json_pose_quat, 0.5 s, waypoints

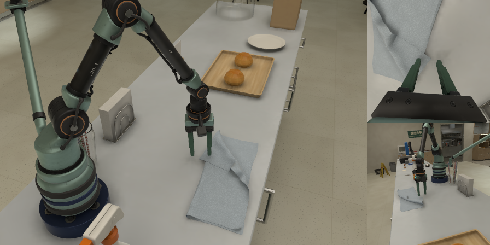R 389 43 32, 7 1 -100, -90 44 -6, 41. Camera 47 -614 705, 32 73 -60, 92 -40 -1
{"arm": {"position": [0.389, 0.043, 0.032], "rotation": [0.033, -0.529, 0.848, -0.016], "gripper": 0.041}}

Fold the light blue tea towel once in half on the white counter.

{"arm": {"position": [0.390, 0.042, 0.010], "rotation": [0.033, -0.528, 0.848, -0.016]}}
